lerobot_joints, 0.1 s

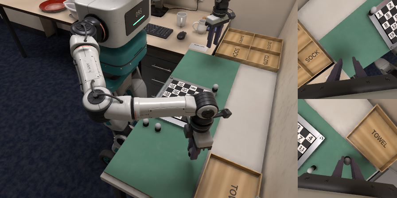R joints 76 47 -75 77 -101 93 -6, 543 -331 86, 0 0 -100, 57 -82 1, 26. L joints 80 66 -74 110 -91 98 14, 424 326 147, 0 0 -100, -49 -87 0, 40. Torso joints 359. Base. Camera 586 -760 788, -32 62 -72, 89 45 -1
{"right_j1.pos": 76.0, "right_j2.pos": 47.2, "right_j3.pos": -74.6, "right_j4.pos": 77.2, "right_j5.pos": -100.7, "right_j6.pos": 92.7, "right_j7.pos": -6.5, "right_grip.pos": 20, "left_j1.pos": 80.3, "left_j2.pos": 65.6, "left_j3.pos": -74.1, "left_j4.pos": 109.8, "left_j5.pos": -91.5, "left_j6.pos": 98.1, "left_j7.pos": 13.9, "left_grip.pos": 31, "t1.pos": 359.1, "forward.pos": 0.0, "left.pos": 0.0, "turn_left.pos": 0.0}

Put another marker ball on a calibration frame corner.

{"right_j1.pos": 75.8, "right_j2.pos": 44.9, "right_j3.pos": -74.7, "right_j4.pos": 79.9, "right_j5.pos": -100.8, "right_j6.pos": 93.3, "right_j7.pos": -1.7, "right_grip.pos": 16, "left_j1.pos": 80.3, "left_j2.pos": 65.7, "left_j3.pos": -74.1, "left_j4.pos": 109.8, "left_j5.pos": -91.5, "left_j6.pos": 98.0, "left_j7.pos": 13.9, "left_grip.pos": 31, "t1.pos": 359.1, "forward.pos": -0.1, "left.pos": 0.0, "turn_left.pos": 0.0}
